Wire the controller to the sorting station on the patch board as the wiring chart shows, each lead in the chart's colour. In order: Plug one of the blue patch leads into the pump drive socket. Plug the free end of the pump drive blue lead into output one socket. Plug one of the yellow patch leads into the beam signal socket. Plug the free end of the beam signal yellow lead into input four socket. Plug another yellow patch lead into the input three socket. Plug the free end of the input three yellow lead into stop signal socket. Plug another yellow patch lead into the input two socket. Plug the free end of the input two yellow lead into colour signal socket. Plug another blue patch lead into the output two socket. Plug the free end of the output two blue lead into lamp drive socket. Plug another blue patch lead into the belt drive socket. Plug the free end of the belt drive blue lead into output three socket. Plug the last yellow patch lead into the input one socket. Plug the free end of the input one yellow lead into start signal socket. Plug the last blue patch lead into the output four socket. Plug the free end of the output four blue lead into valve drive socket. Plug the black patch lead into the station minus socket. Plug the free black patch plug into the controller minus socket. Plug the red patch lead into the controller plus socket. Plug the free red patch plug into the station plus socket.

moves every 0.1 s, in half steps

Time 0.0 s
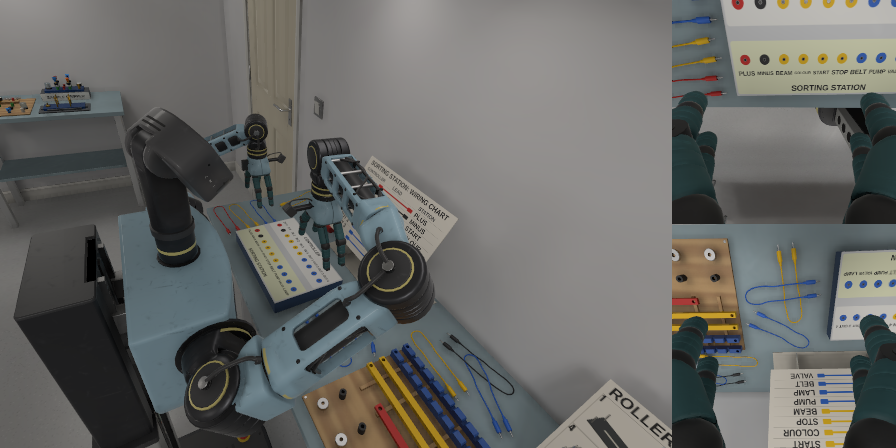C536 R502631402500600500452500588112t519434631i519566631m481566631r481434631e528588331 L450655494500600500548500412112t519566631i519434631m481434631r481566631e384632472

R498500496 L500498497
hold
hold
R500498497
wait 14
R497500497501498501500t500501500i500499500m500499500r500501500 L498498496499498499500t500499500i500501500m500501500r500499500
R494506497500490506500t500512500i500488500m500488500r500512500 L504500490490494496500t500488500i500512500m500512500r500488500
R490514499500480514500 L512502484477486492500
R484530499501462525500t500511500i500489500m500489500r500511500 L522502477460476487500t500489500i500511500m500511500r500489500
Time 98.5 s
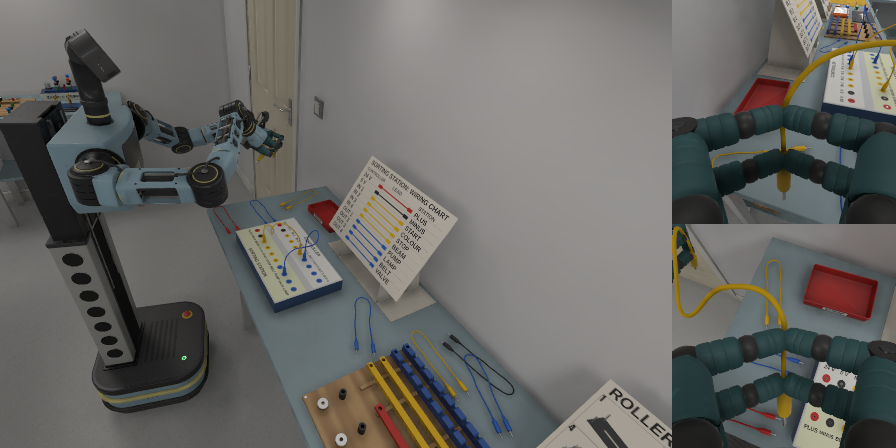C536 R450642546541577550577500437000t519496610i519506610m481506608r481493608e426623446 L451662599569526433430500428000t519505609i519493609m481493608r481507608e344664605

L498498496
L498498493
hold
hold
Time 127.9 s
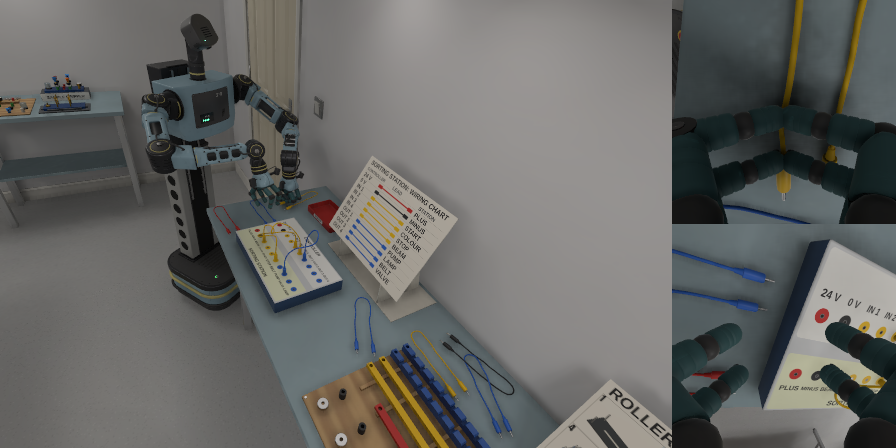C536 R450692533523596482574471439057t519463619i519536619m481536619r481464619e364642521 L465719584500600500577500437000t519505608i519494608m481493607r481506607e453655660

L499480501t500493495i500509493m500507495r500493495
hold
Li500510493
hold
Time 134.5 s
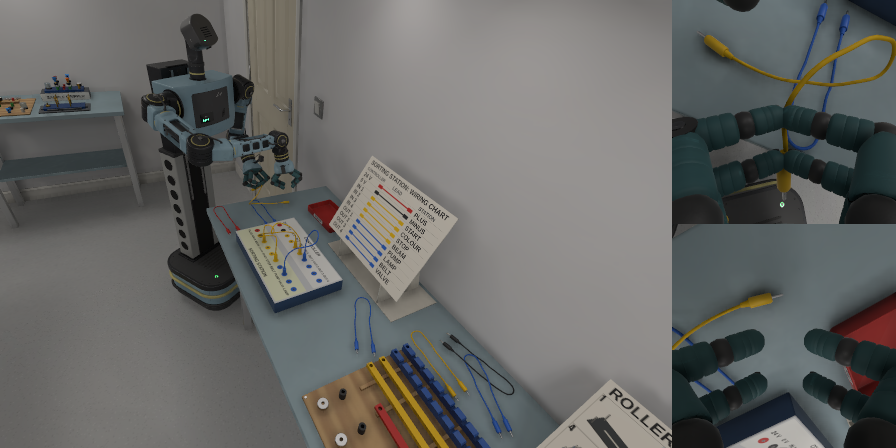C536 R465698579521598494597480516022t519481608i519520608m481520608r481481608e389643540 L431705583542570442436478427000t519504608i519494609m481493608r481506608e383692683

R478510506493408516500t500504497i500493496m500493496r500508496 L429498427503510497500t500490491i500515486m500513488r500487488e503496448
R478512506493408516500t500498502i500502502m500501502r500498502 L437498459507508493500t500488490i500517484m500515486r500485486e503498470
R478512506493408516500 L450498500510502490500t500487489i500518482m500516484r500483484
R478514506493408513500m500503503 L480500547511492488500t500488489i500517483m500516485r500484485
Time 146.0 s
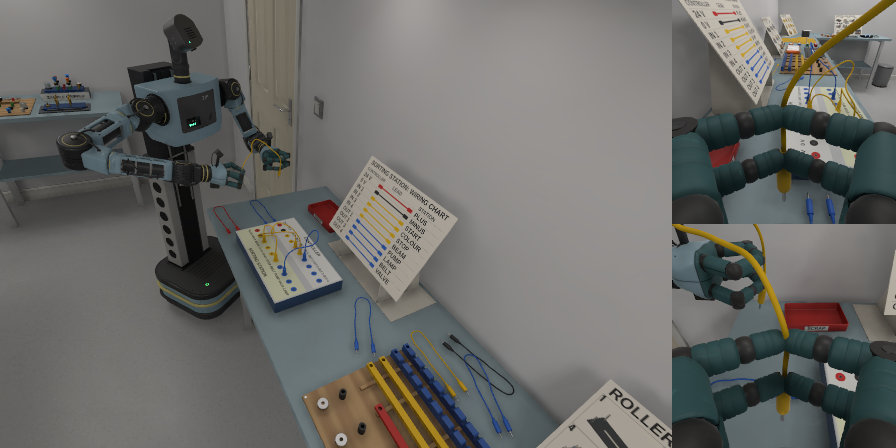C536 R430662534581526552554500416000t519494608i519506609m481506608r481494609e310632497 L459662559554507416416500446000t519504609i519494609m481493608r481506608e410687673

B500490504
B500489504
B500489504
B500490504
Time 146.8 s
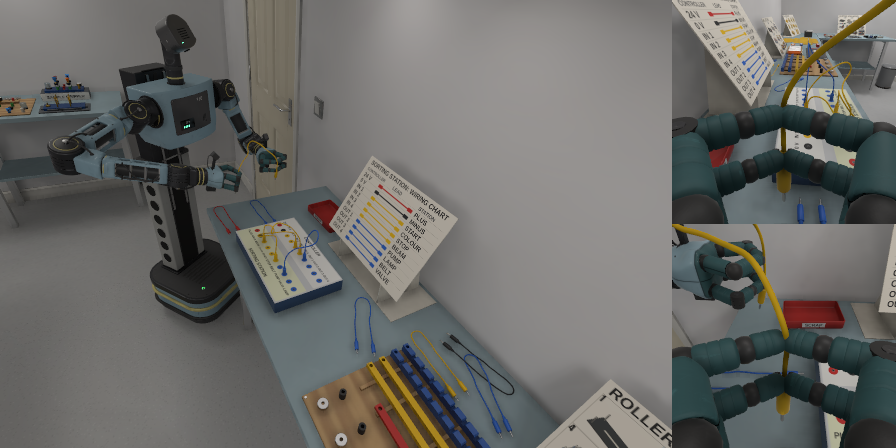C536 R428662529580526554556500417000t519494608i519506609m481506608r481494609e310632490 L457662554556507418417500444000t519504609i519494609m481493608r481506608e405687667

B500495502
B500496502
hold
hold
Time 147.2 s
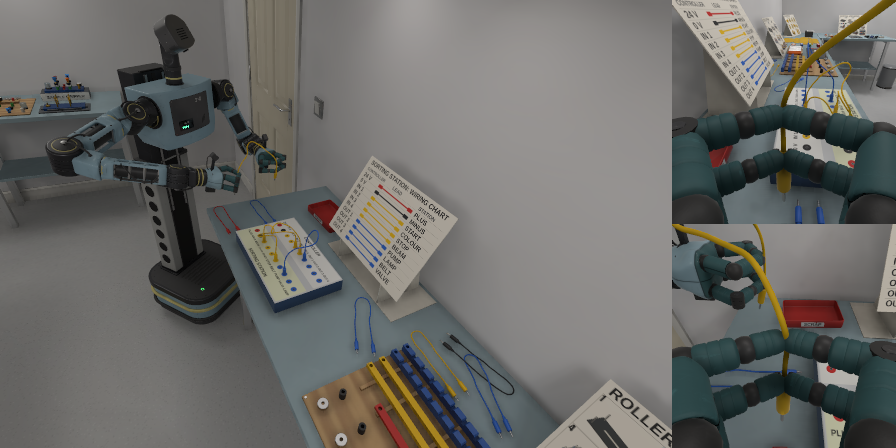C536 R428662528580526555556500417000t519494608i519506609m481506608r481494609e310632488 L457662553557507418418500443000t519504609i519494609m481493608r481506608e404687666

B500499500
B500497501
B500495502
B500494502
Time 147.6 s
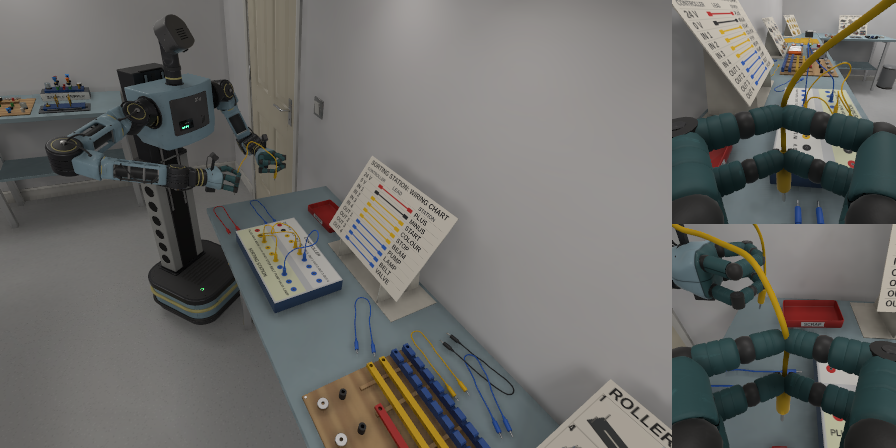C536 R428662527580526555557500418000t519494608i519506609m481506608r481494609e309632487 L456662553557507418418500443000t519504609i519494609m481493608r481506608e403687665

B499493503
B499491504
B500490504
B500490504
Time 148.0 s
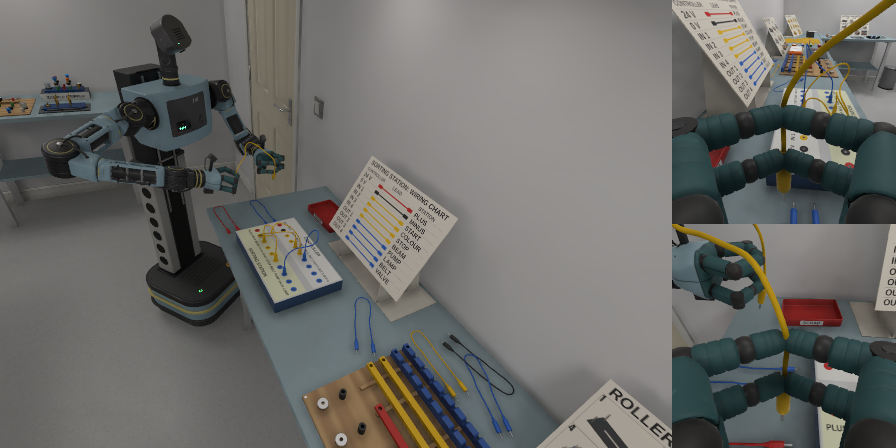C536 R427662525579526556558500418000t519494608i519506609m481506608r481494609e309632484 L455662551558507418418500442000t519504609i519494609m481493608r481506608e401687663

B500490504
B500490504
B500490504
B499490504
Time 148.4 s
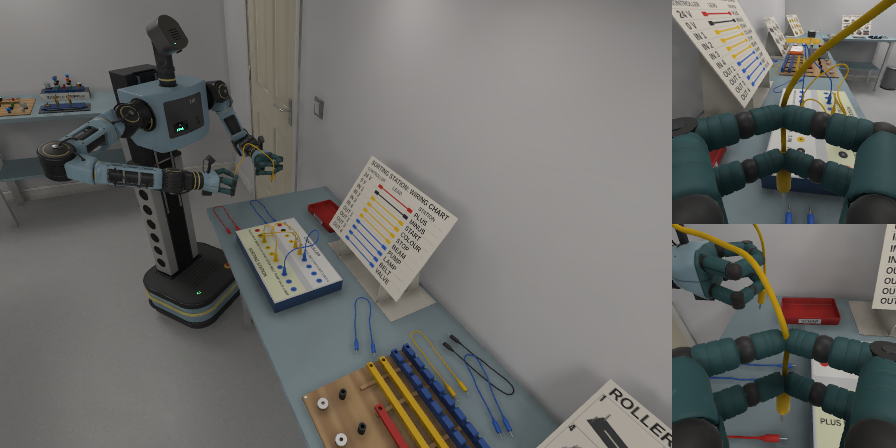C536 R426662522578526557558500419000t519494608i519506609m481506608r481494609e309632480 L454662548558507419419500441000t519504609i519494609m481493608r481506608e399687660

B499490504
B500491503
B500492503
B500494503
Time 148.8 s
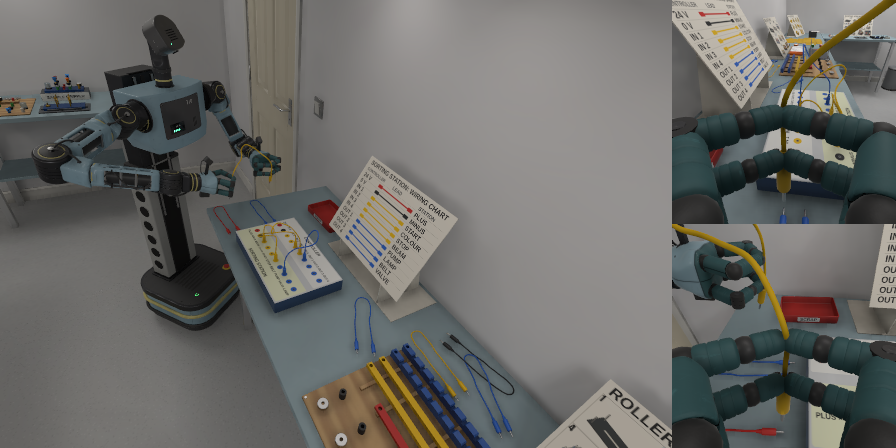C536 R425662519578526557559500419000t519494608i519506609m481506608r481494609e308632476 L453662546559507420420500441000t519504609i519494609m481493608r481506608e397687657

B500495502
B500497501
hold
B500499500
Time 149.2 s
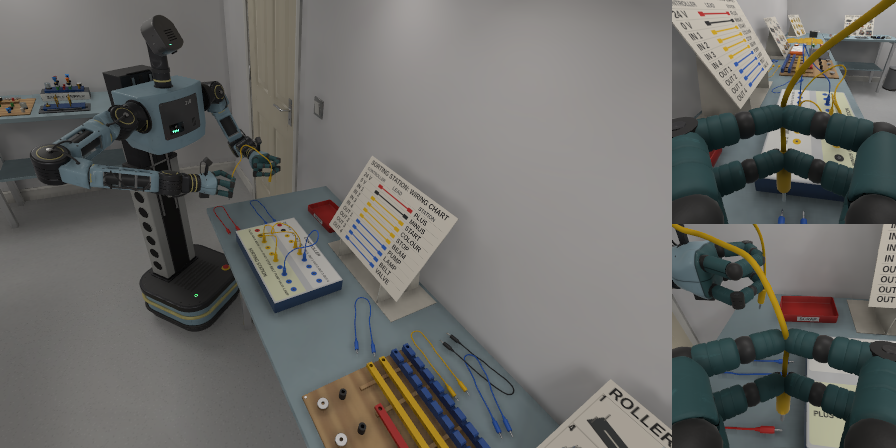C536 R425662519578526558560500420000t519494608i519506609m481506608r481494609e308632474 L453662545560507420420500440000t519504609i519494609m481493608r481506608e396687656

B500498501
B500497501
B500495502
B500494502
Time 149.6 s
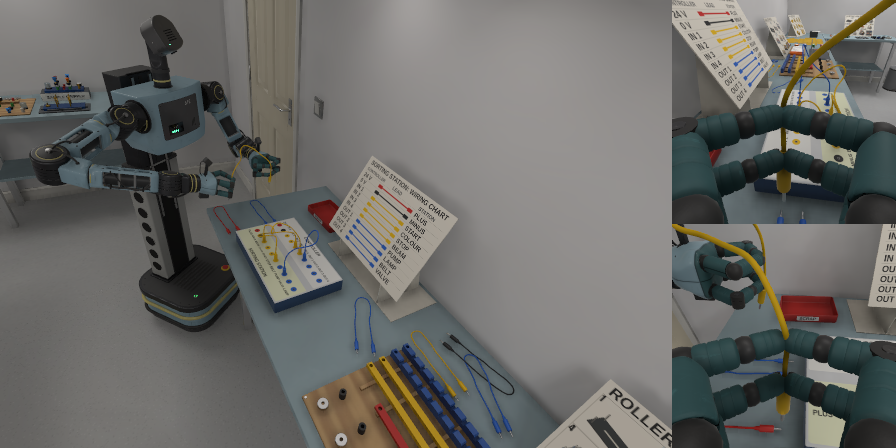C536 R425662518577526558560500420000t519494608i519506609m481506608r481494609e308632473 L453662545560507420420500440000t519504609i519494609m481493608r481506608e395687655

B499493503
B499492503
B500490504
B500490504
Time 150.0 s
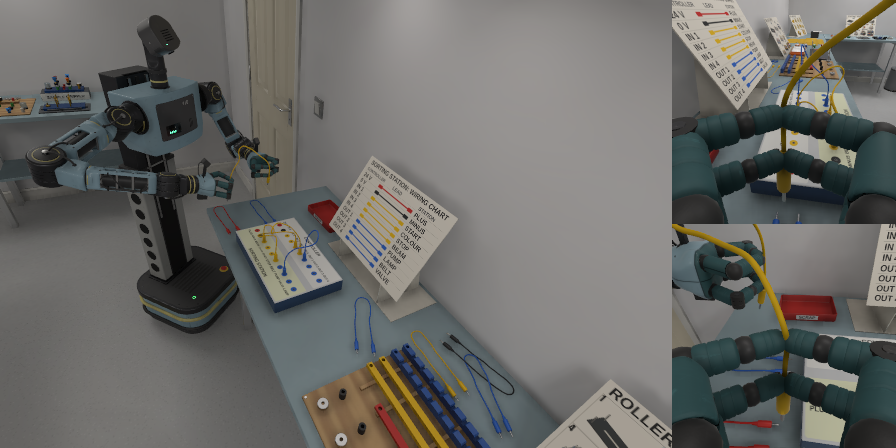C536 R424662516577526559561500420000t519494608i519506609m481506608r481494609e308632470 L451662543561507421421500439000t519504609i519494609m481493608r481506608e393687652

B500490504
B500490504
B500489504
B499490504
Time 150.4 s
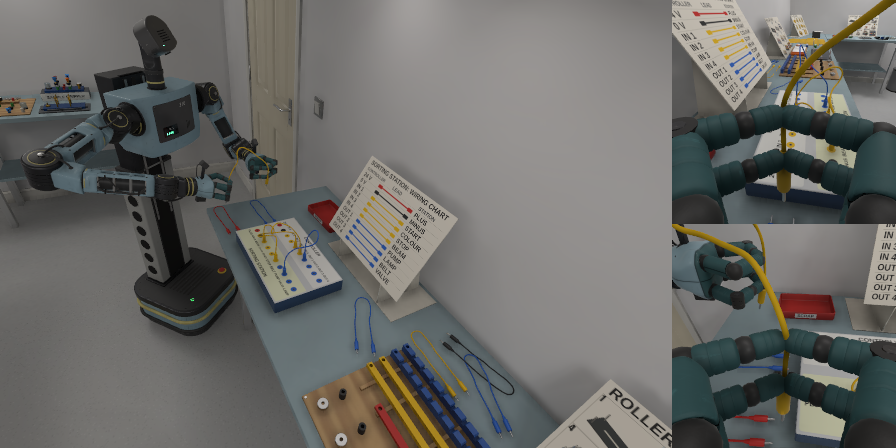C536 R423662513576526560562500421000t519494609i519506609m481506608r481494609e308632466 L450662540562507422421500438000t519504609i519494609m481493608r481506608e391687649

B499490504
B500491504
B500492503
B500494503
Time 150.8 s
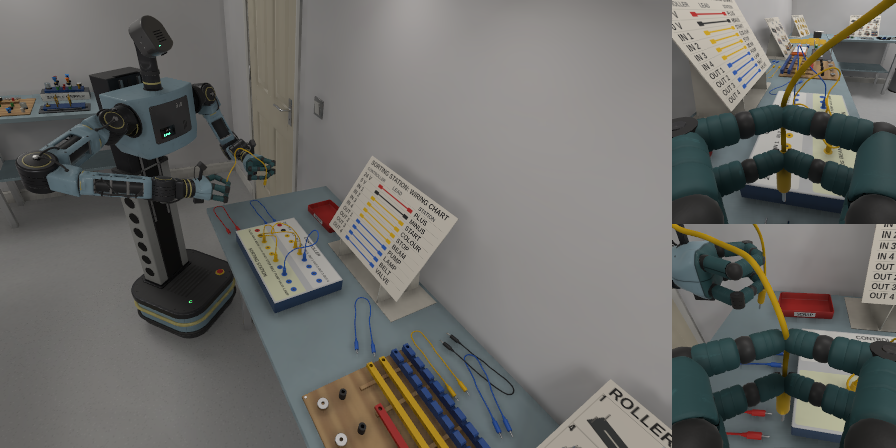C536 R422662510575526560562500422000t519494609i519506609m481506608r481494609e308632462 L449662538562507422422500437000t519504609i519494609m481493608r481506608e388687646

B500495502
B500496501
hold
hold
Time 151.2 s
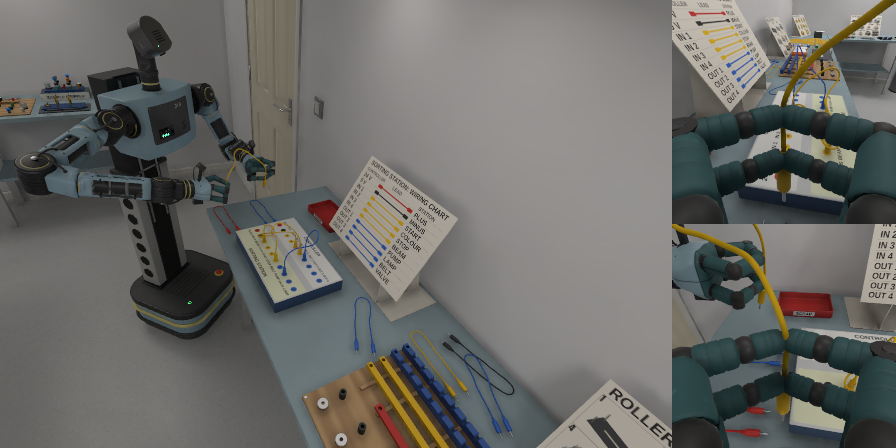C536 R422662509575526561563500422000t519494609i519506609m481506608r481494609e307632460 L449662537563507422422500437000t519504609i519494609m481493608r481506608e388687645

B500499501
B500497502
B500496502
B500494502
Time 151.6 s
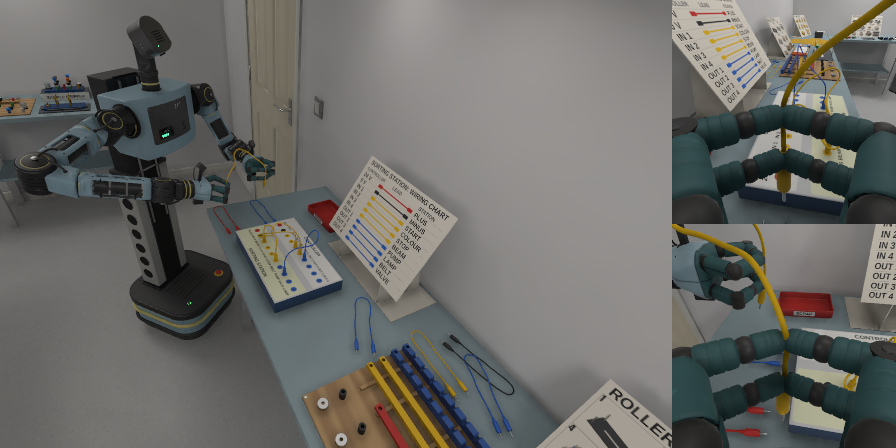C536 R422662509575526561563500422000t519494609i519506609m481506608r481494609e308632459 L449662537563507423422500437000t519504609i519494609m481493608r481506608e387687644

B500493503
B499491503
B499491504
B500490504
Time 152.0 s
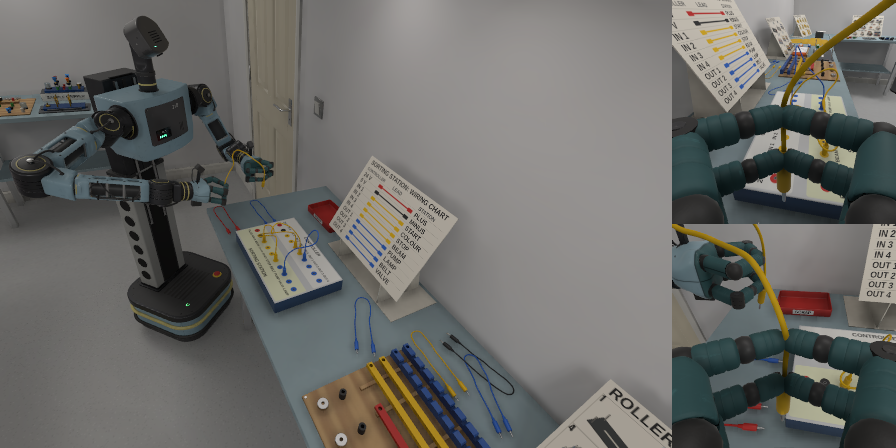C536 R422662506574526562564500423000t519494609i519506609m481506608r481494609e307632456 L448662534564507423423500436000t519504609i519494609m481493608r481506608e385687642

B500490504
B500489504
B500489504
B500490504
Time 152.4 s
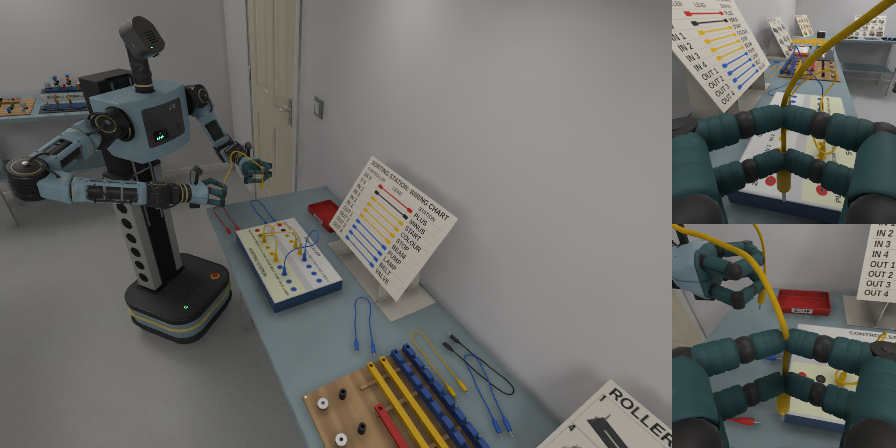C536 R421662503574526563565500424000t519494609i519506609m481506608r481494609e307632452 L447662532565507424424500435000t519504609i519494609m481493608r481506608e383687638

B499491504
B499491504
B500492503
B500493502
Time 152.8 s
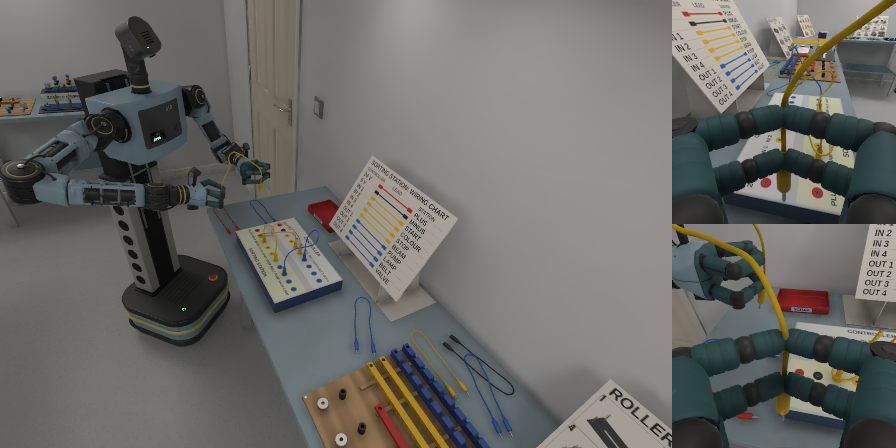C536 R420662501573526563566500424000t519494609i519506609m481506608r481494609e307632448 L446662530566507425425500434000t519504609i519494609m481493608r481506608e381687636

B500495502
B500497502
B500498501
hold
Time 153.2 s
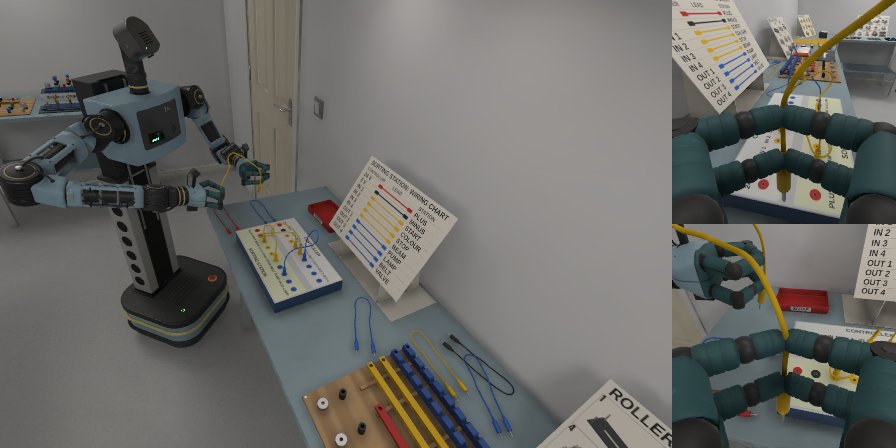C536 R420662500573526564566500425000t519494609i519506609m481506608r481494609e307632446 L446662529566507425425500434000t519504609i519494609m481493608r481506608e380687634

B500499500
B500498501
B500496502
B500494503
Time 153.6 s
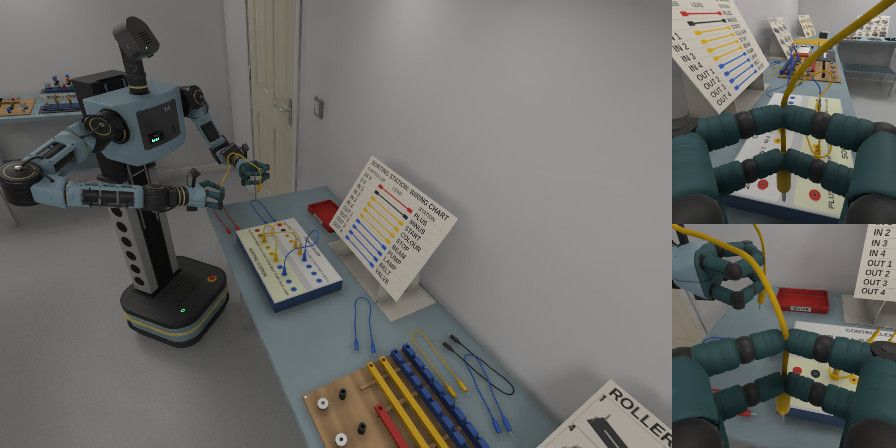C536 R420662499572526564566500425000t519494609i519506609m481506608r481494609e307632446 L446662528566507425425500434000t519504609i519494609m481493608r481506608e380687634

B500492503
B499491503
B499491503
B500491504
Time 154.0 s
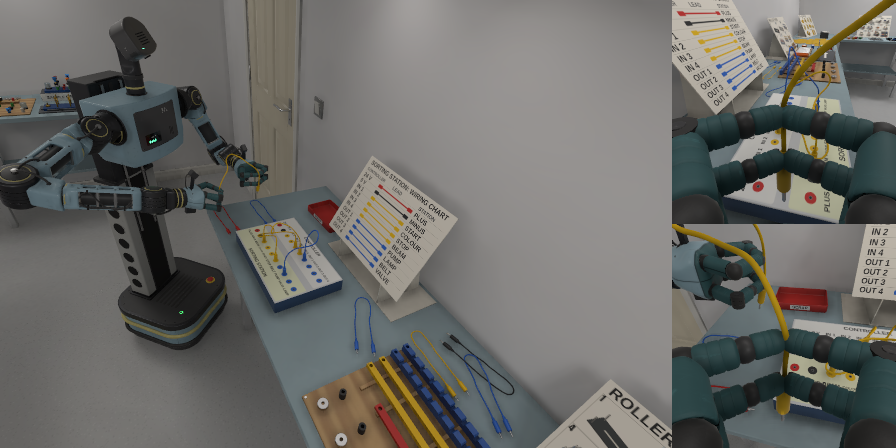C536 R419662497572526565567500426000t519494609i519506609m481506608r481494609e307632442 L445662526567507426426500433000t519504609i519494609m481493608r481506608e378687631

B500490504
B500489504
B500489504
B500490504
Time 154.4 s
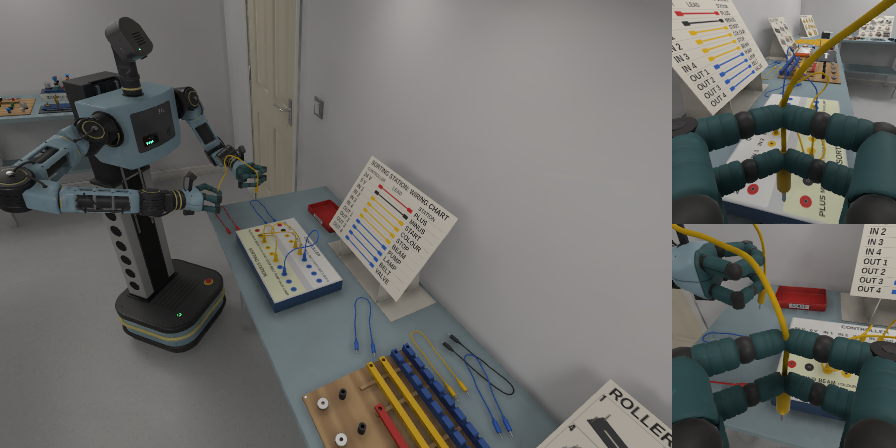C536 R419662494571526565568500426000t519494609i519506609m481506608r481494609e308632438 L444662523568507427426500432000t519504609i519494609m481493608r481506608e376687627

B499490504
B499491504
B500492504
B500493503
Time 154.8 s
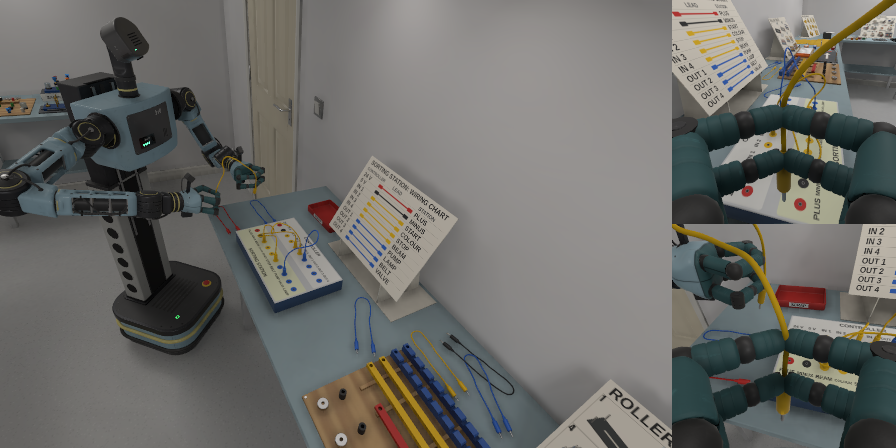C536 R418662491570526566569500427000t519494609i519506609m481506608r481494609e308632434 L443662521569507427427500431000t519504609i519494609m481493608r481506608e374687625

B500494502
B500495502
hold
B500498501
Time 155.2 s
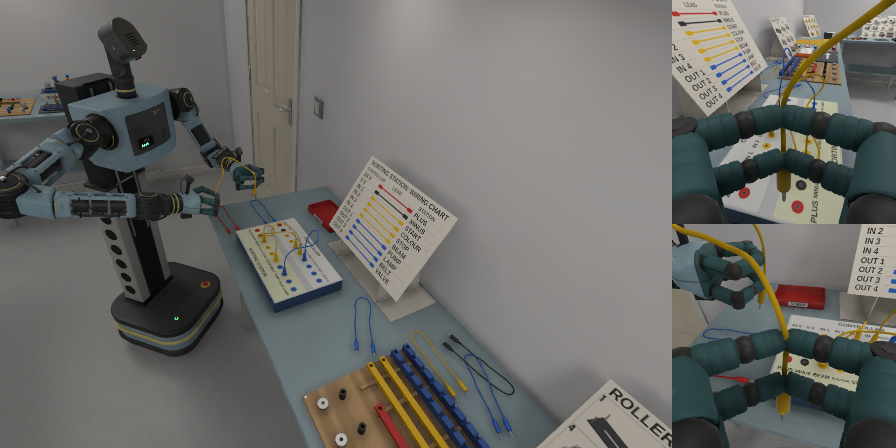C536 R418662490570526567569500428000t519494609i519506609m481506608r481494609e308632432 L443662520569507428428500431000t519504609i519494609m481493608r481506608e373687623

hold
B500498500
B500497501
B499495502
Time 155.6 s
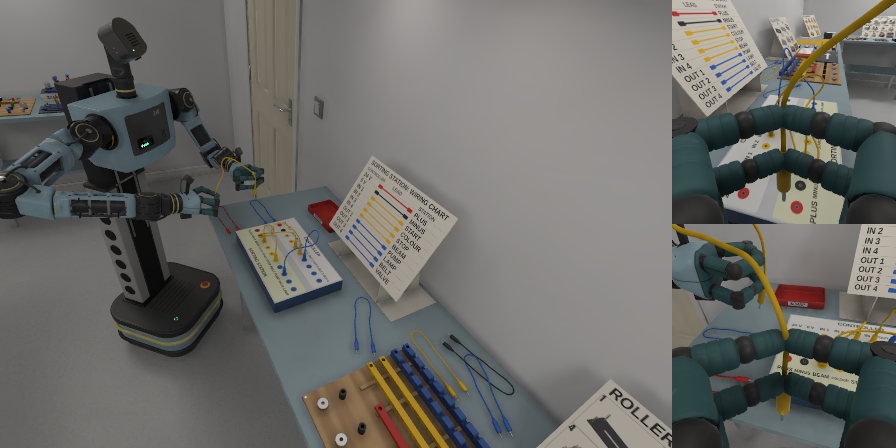C536 R418662490570526567569500428000t519494609i519506609m481506608r481494609e308632431 L443662519569507428428500431000t519504609i519494609m481493608r481506608e372687622

B499494503
B500493503
B500491503
B500490504
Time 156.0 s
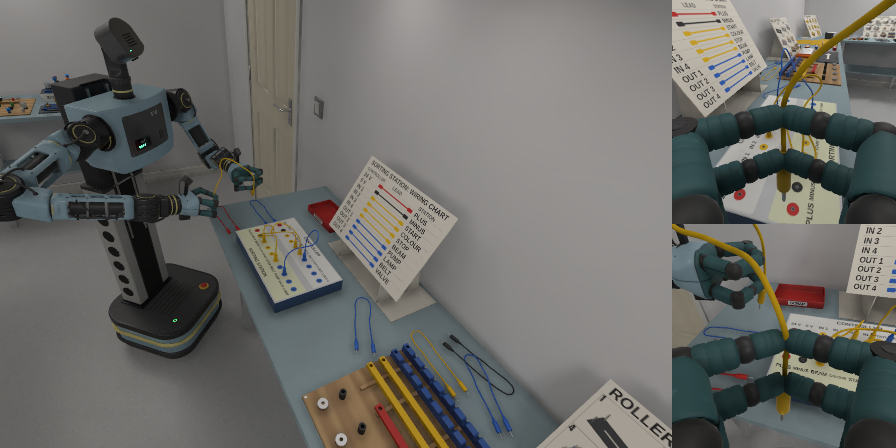C536 R418662488569526567570500428000t519494609i519506609m481506608r481494609e308632428 L442662518570507429428500430000t519504609i519494609m481493608r481506608e371687620

B500490504
B500490504
B499489504
B499489504
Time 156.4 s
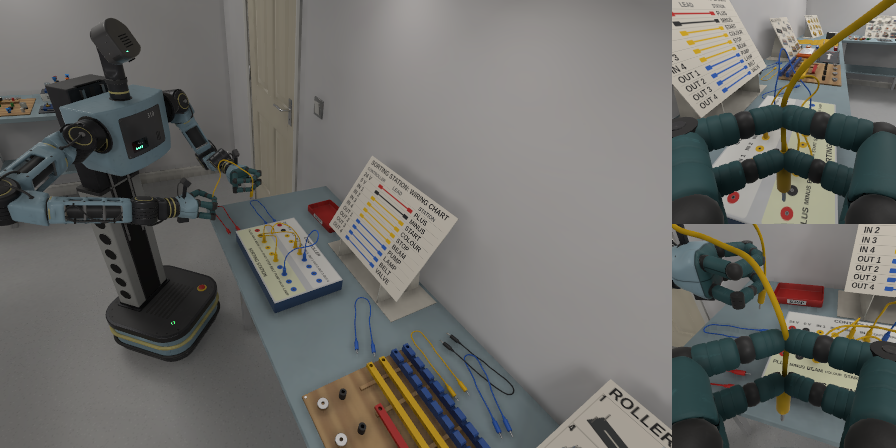C536 R417662485568526568571500429000t519494609i519506609m481506608r481494609e308632424 L441662515571507429429500429000t519504609i519494609m481493608r481506608e369687616

B500490504
B500491504
B500492504
B500493503
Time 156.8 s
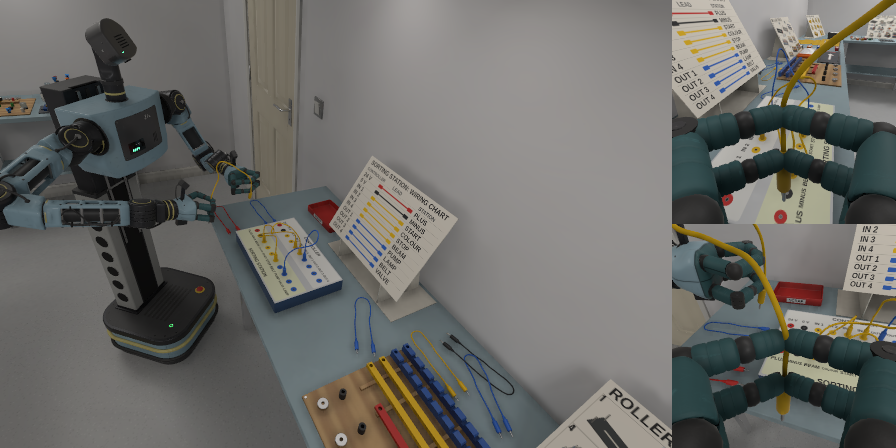C536 R417662482568526569571500430000t519494609i519506609m481506608r481494609e309632420 L440662513571507430430500428000t519504609i519494609m481493608r481506608e367687613

B500494502
B500495502
B500496501
hold
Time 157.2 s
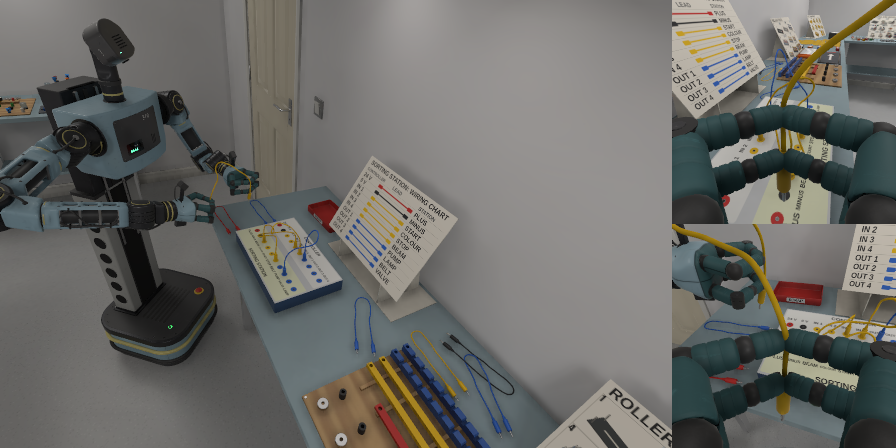C536 R417662480567526569572500430000t519494609i519506609m481506608r481494609e309632418 L440662511572507431430500428000t519504609i519494609m481493608r481506608e366687611

hold
B500499501
B500497502
B499495502
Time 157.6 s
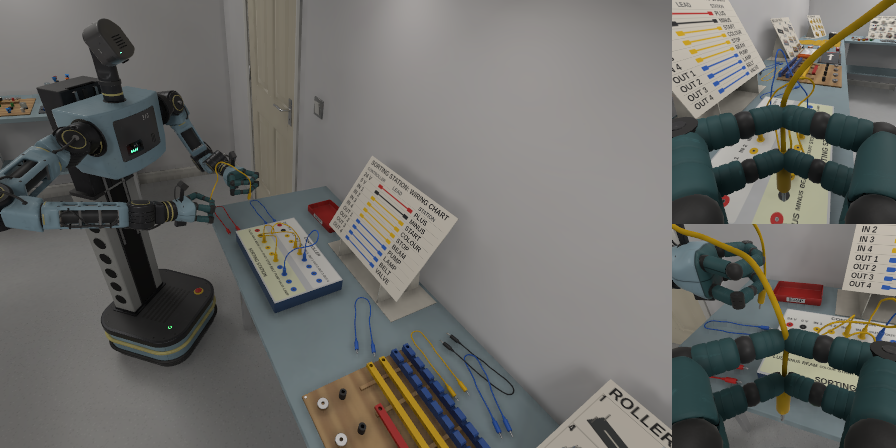C536 R417662480567526570572500431000t519494609i519506609m481506608r481494609e309632417 L440662511572507431431500428000t519504609i519494609m481493608r481506608e366687611

B499494502
B500492503
B500491504
B500490504
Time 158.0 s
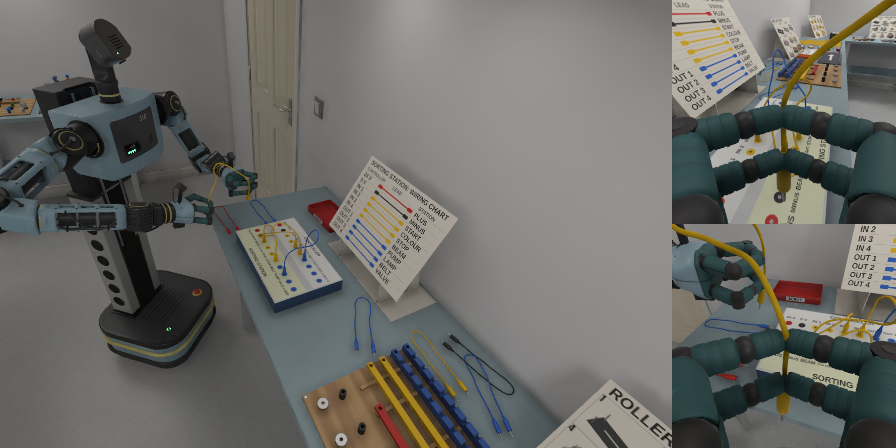C536 R416662478566526570573500431000t519494609i519506609m481506608r481494609e309632414 L439662509572507431431500427000t519504609i519494609m481493608r481506608e364687608

B500490504
B500490504
B499490504
B499490504
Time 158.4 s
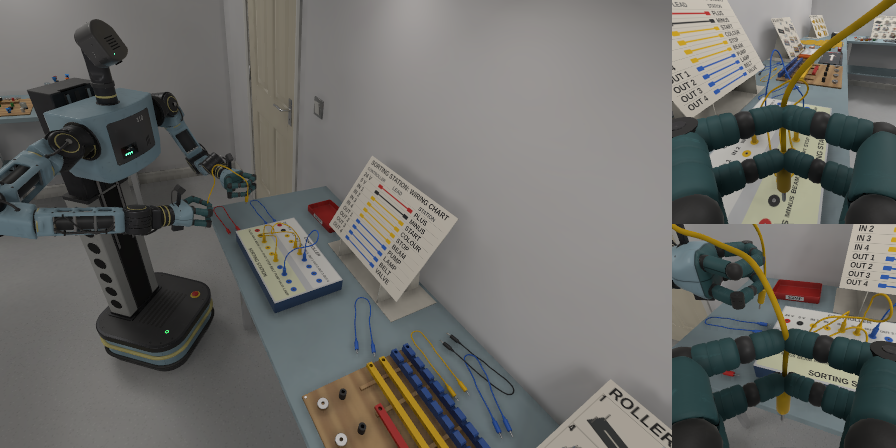C536 R416662475566526571573500432000t519494609i519506609m481506608r481494609e310632410 L439662506573507432432500427000t519504609i519494609m481493608r481506608e362687605

B500490504
B500490504
B500491504
B500493503
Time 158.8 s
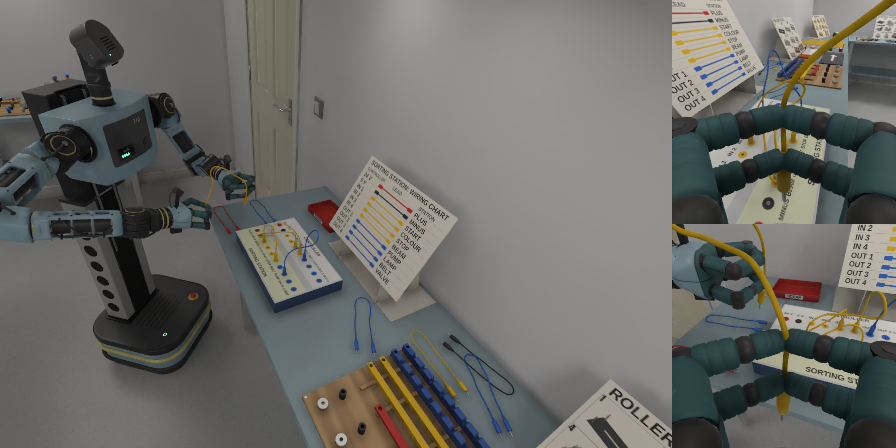C536 R416662472565526572574500433000t519494609i519506609m481506608r481494609e310632406 L438662504574507433433500426000t519504609i519494609m481493608r481506608e361687601

B500494502
B500495502
B500497501
hold
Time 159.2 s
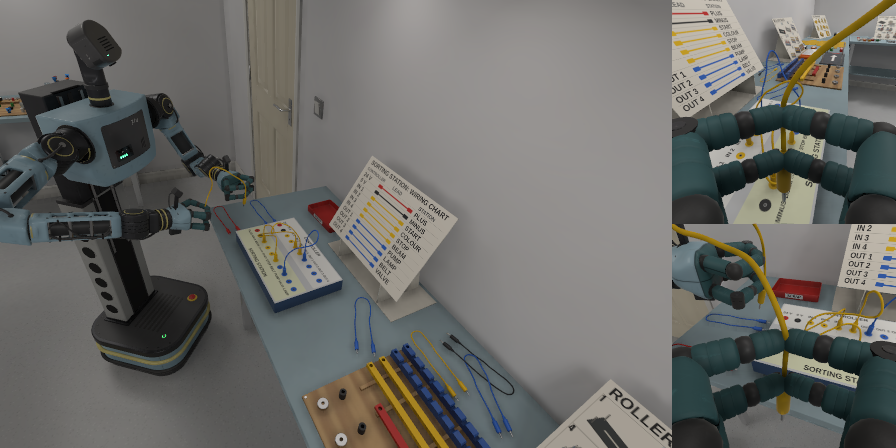C536 R416662471564526572574500433000t519494609i519506609m481506608r481494609e310632404 L438662503574507434433500425000t519504609i519494609m481493608r481506608e360687600

B500499500
hold
B500498501
B500497502
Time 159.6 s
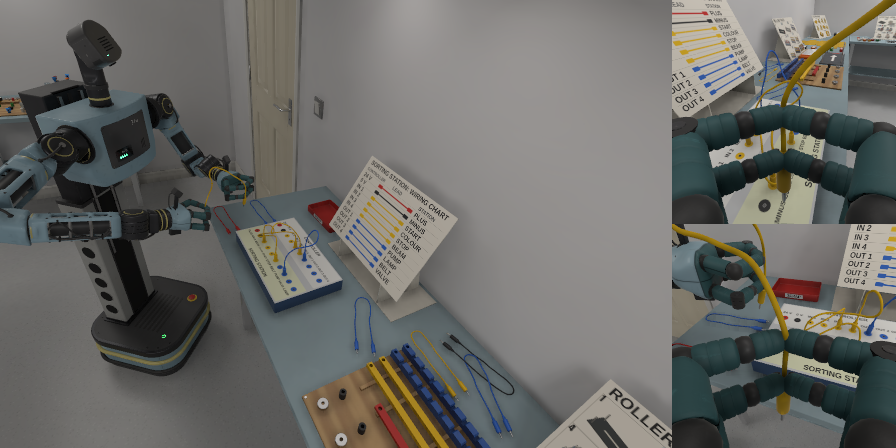C536 R416662471564526572575500433000t519494609i519506609m481506608r481494609e310632404 L438662502574507434433500425000t519504609i519494609m481493608r481506608e360687599

B499496502
B499495502
B500494502
B500494502
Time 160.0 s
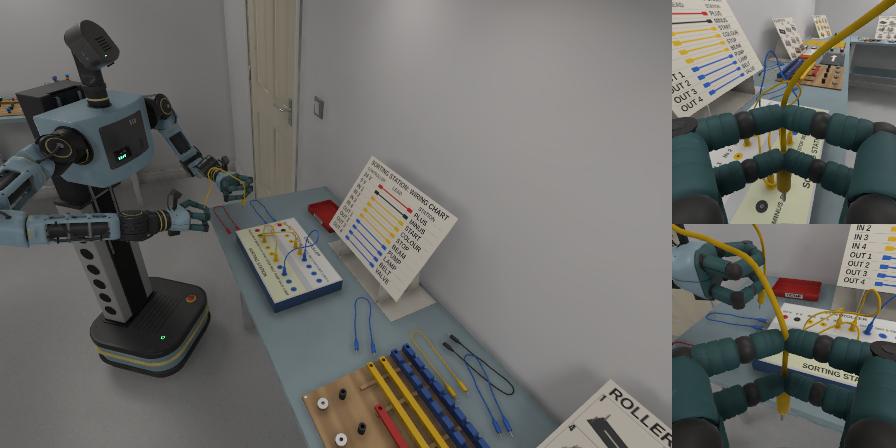C536 R415662469564526572575500434000t519494609i519506609m481506608r481494609e311632402 L437662501575507434434500425000t519504609i519494609m481493608r481506608e359687598

B500493503
B500492503
B500491504
B499490504
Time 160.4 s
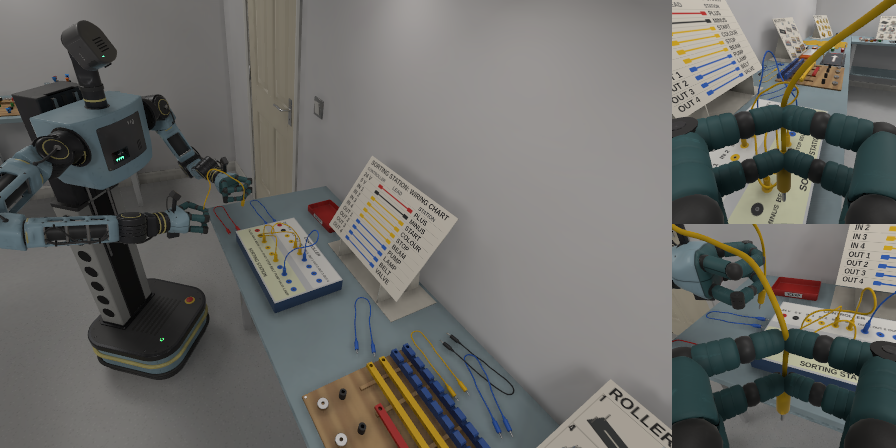C536 R416662468563526573575500434000t519494609i519506609m481506608r481494609e311632399 L437662499575507435434500424000t519504609i519494609m481493608r481506608e357687595

B499489504
B500488504
B500488505
B500487506
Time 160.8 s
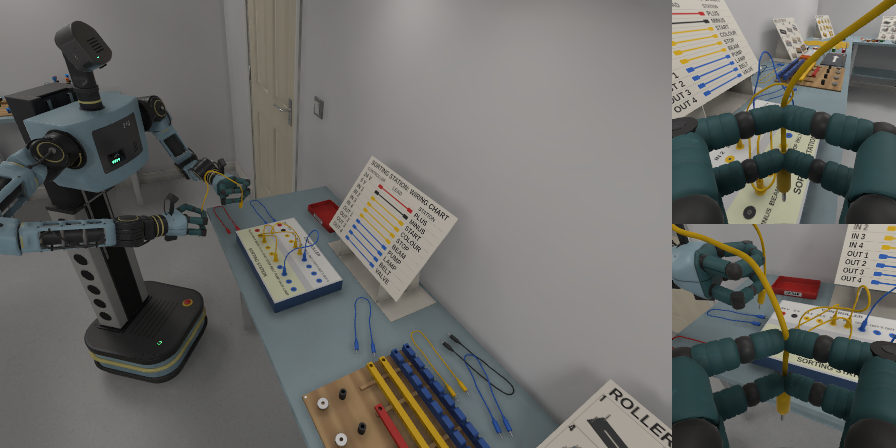C536 R415662464562526574576500435000t519494609i519506609m481506608r481494609e312632394 L436662496576507436436500423000t519504609i519494609m481493608r481506608e355687591

B500487506
B500486505
B499485505
B499485506
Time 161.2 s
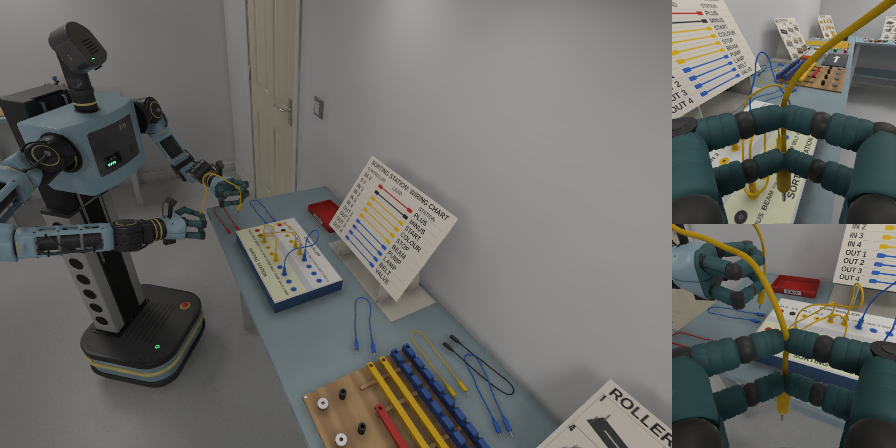C536 R415662460561526575577500437000t519494609i519506609m481506608r481494609e313632388 L436662493577507437437500422000t519504609i519494609m481493608r481506608e353687586

B499484507
B500484507
B500483506
B500483506
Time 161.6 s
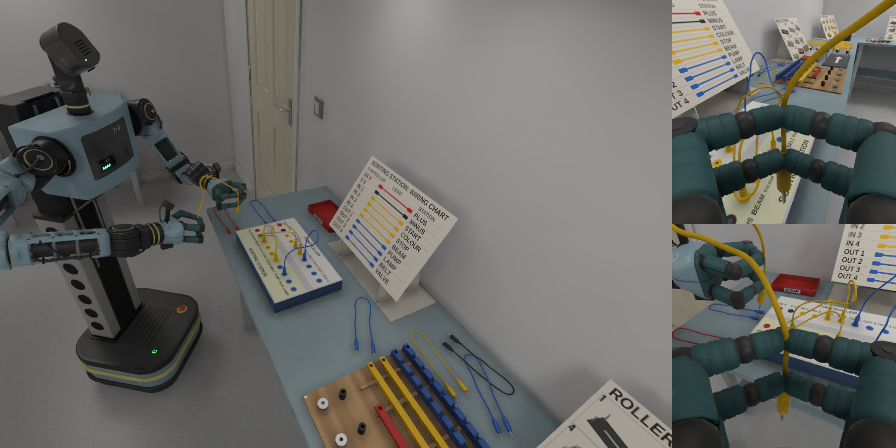C536 R415662455560526576579500438000t519494609i519506609m481506608r481494609e314632382 L435662488579507439438500421000t519504609i519494609m481493608r481506608e351687580

B499483507
B499483507
B500482507
B500482507
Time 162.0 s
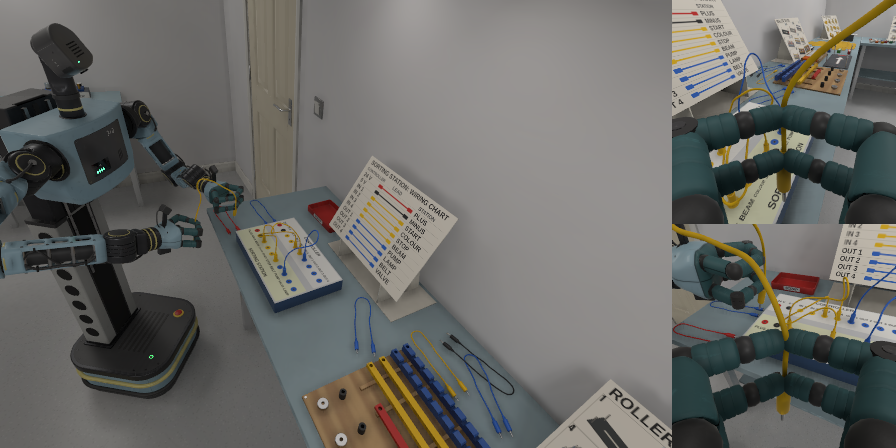C536 R415662450558526577580500440000t519494609i519506609m481506608r481494609e315632375 L434662484580507440440500420000t519504609i519494609m481493608r481506608e348688574

B499482507
B499482507
B500482508
B500482508
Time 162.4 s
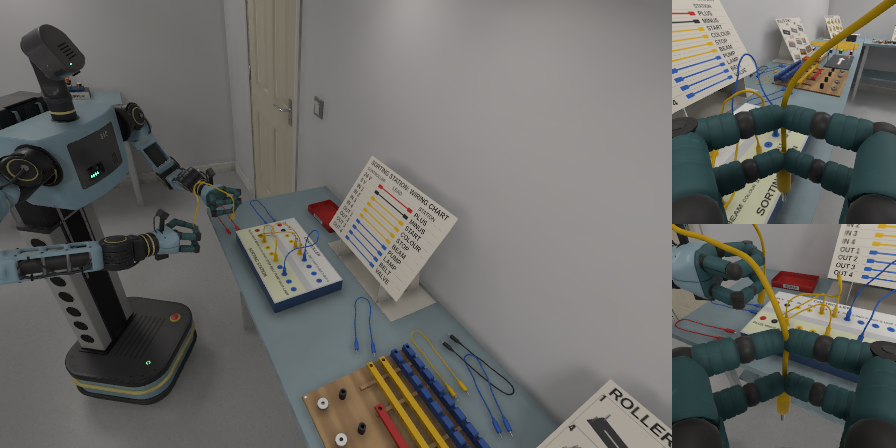C536 R415662445556526579581500442000t519494609i519506609m481506608r481494609e317632368 L433662479581507442442500419000t519504609i519494609m481493608r481506608e345687567

B499482507
B499482507
B500482507
B500482507
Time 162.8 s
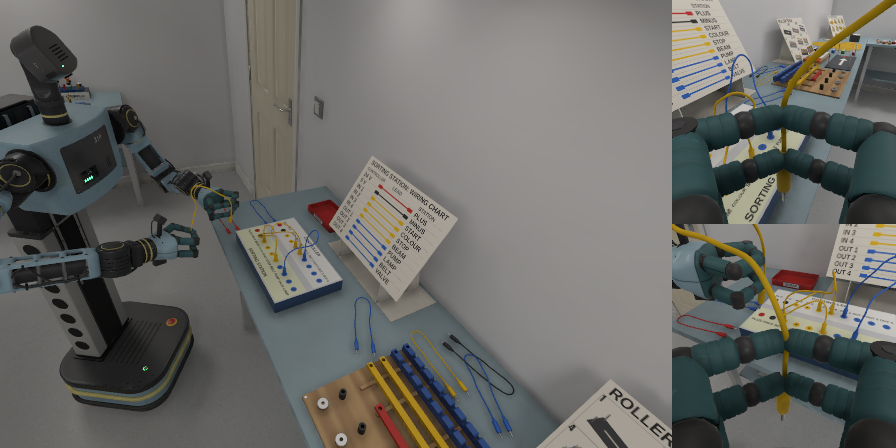C536 R415662440555526580582500443000t519494609i519506609m481506608r481494609e319632361 L433662474582507444444500417000t519504609i519494609m481493608r481506608e343687561

B499482507
B499483507
B500483507
B500484506
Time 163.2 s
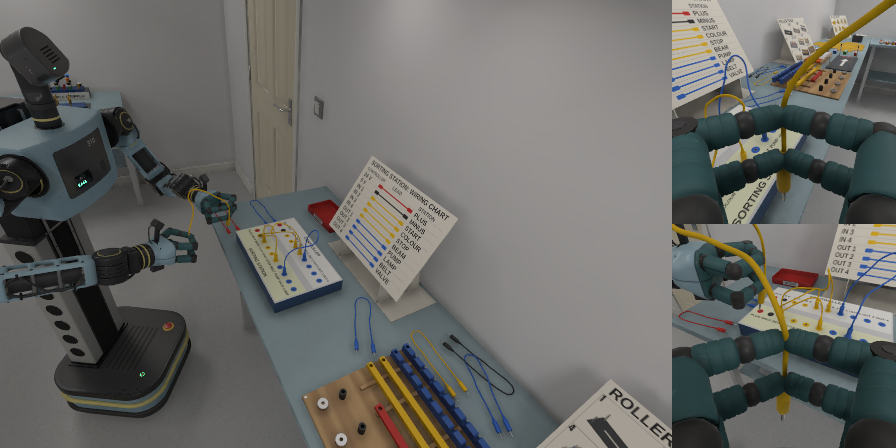C536 R415662435553526581584500445000t519494609i519506609m481506608r481494609e321632354 L432662470583507445445500416000t519504609i519494609m481493608r481506608e341687554

B500484506
B499485506
B499485506
B500486506
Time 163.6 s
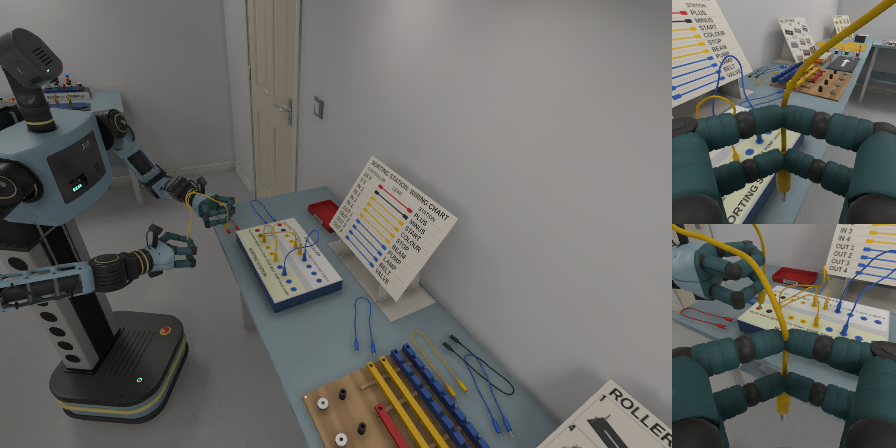C536 R416662431552526582585500447000t519494609i519506609m481506608r481494609e322632348 L432662466584507447447500415000t519504609i519494609m481493608r481506608e339687548

B500486506
B500487505
B499487505
B499488505
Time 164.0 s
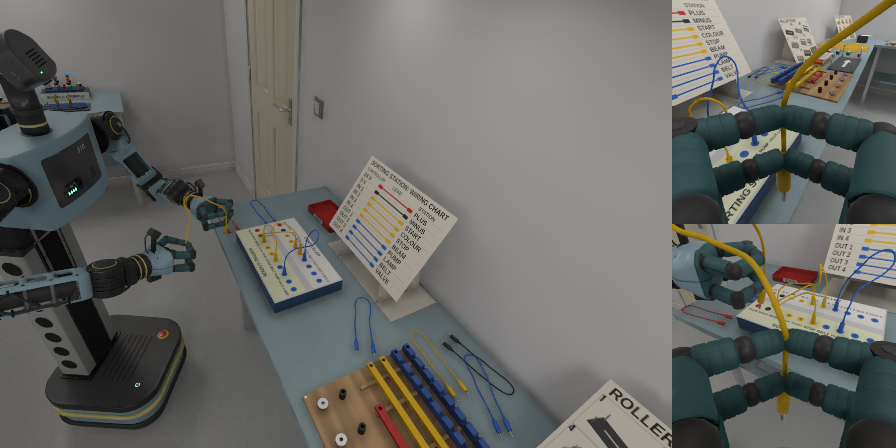C536 R416662427550526583585500448000t519494609i519506609m481506608r481494609e324632342 L432662462585507448448500415000t519504609i519494609m481493608r481506608e337687543

B500489504
B500490504
B500491504
B500491504
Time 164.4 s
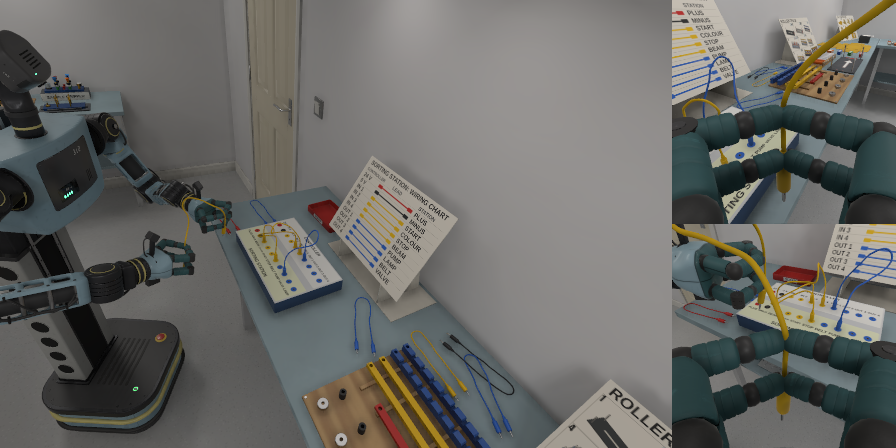C536 R416662424549526583586500449000t519494609i519506609m481506608r481494609e326632338 L432662459586507449449500414000t519504609i519494609m481493608r481506608e336687540

B500492503
B499493502
B499494502
B500495502
